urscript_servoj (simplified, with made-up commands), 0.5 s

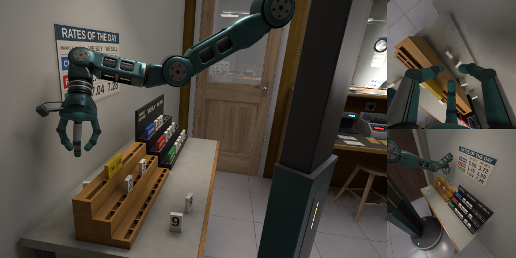R joints -55 50 50 38 -98 87, 349 495 209, 9 5 -99, 89 -46 5, 34, tips 0 -25 153, 22 13 152, -22 13 153. Torso joints 844. Base. Camera -324 753 503, 64 -70 -31, -72 -69 7
servoj([-0.9647, 0.8677, 0.8680, 0.6573, -1.7125, 1.5117])
rq_move(196)
set_thumb([0.000, -0.025, 0.153])
set_index([0.022, 0.013, 0.152])
set_middle([-0.022, 0.013, 0.153])
set_torso([0.844])
set_base([0.000, 0.000, 0.0000])

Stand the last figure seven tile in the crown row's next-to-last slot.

servoj([-0.9649, 0.8678, 0.8603, 0.6563, -1.7070, 1.5054])
rq_move(197)
set_thumb([0.000, -0.025, 0.152])
set_torso([0.801])
set_base([0.000, 0.000, -0.0002])
